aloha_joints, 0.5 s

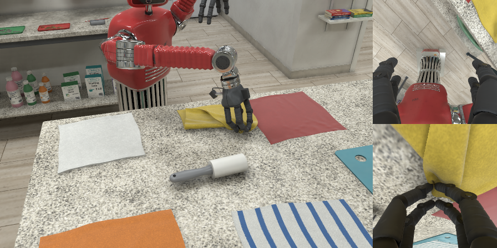R joints -53 142 67 59 -77 74 110, 752 -372 903, 32 -1 -95, 2 100 0, 1, tips 18 -10 148, 18 7 147, -18 7 147, -18 -7 147. L joints 159 -3 -110 57 -33 105 -32, 468 -57 1152, 0 0 -100, 0 -100 0, 126, tips 18 74 147, 18 -74 147, -18 -74 147, -18 74 147. Torso joints 234. Camera 1117 -1266 1549, -46 70 -55, 84 54 -2
[2.769, -0.052, -1.914, 0.994, -0.568, 1.828, -0.564, 1.00, 0.018, 0.074, 0.147, 0.018, -0.074, 0.147, -0.018, -0.074, 0.147, -0.018, 0.074, 0.147, -0.932, 2.474, 1.163, 1.030, -1.339, 1.300, 1.912, 0.01, 0.018, -0.010, 0.148, 0.018, 0.007, 0.147, -0.018, 0.007, 0.147, -0.018, -0.007, 0.147, 0.234]

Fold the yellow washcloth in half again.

[2.770, -0.052, -1.913, 0.993, -0.568, 1.829, -0.564, 1.00, 0.018, 0.074, 0.147, 0.018, -0.074, 0.147, -0.018, -0.074, 0.147, -0.018, 0.074, 0.147, -0.912, 2.474, 1.161, 0.986, -1.319, 1.324, 1.867, 0.06, 0.019, -0.010, 0.146, 0.018, 0.011, 0.146, -0.018, 0.011, 0.147, -0.018, -0.011, 0.146, 0.234]
